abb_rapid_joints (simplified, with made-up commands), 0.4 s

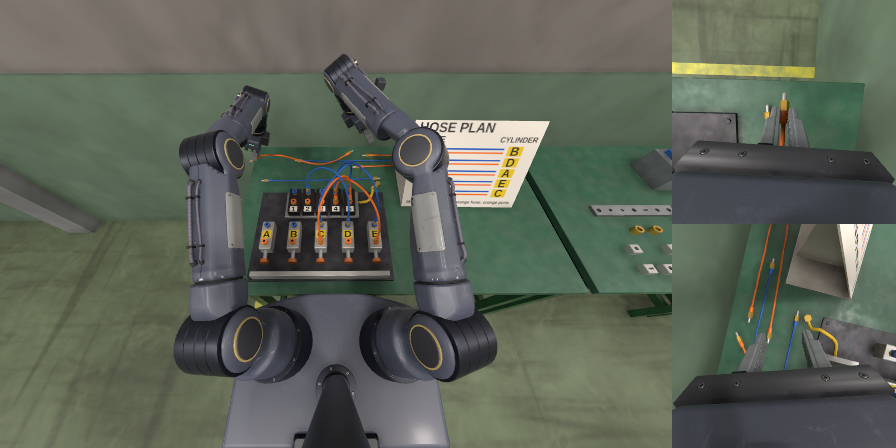R joints -13 71 33 30 -74 97 -81, 678 -104 211, 14 -41 -90, -95 -32 0, 46. L joints -1 67 -8 36 -31 77 -88, 683 302 112, 2 30 -95, 100 -5 0, 10. Torso joints 568. Base. Head 0 60. Camera 42 1 715, 50 0 -87, 0 -100 0
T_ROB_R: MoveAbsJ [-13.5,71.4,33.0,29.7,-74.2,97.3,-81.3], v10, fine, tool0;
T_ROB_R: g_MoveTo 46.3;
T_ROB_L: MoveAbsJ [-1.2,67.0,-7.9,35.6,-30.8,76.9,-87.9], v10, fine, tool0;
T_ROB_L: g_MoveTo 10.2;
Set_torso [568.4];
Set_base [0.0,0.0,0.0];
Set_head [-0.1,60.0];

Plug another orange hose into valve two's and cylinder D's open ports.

T_ROB_R: MoveAbsJ [-8.7,74.6,24.5,41.2,-86.9,73.5,-88.9], v300, fine, tool0;
T_ROB_L: MoveAbsJ [-6.8,70.1,-5.6,34.8,-28.0,78.9,-81.0], v300, fine, tool0;
T_ROB_L: g_MoveTo 0.1;
Set_base [-0.1,-0.2,0.0];
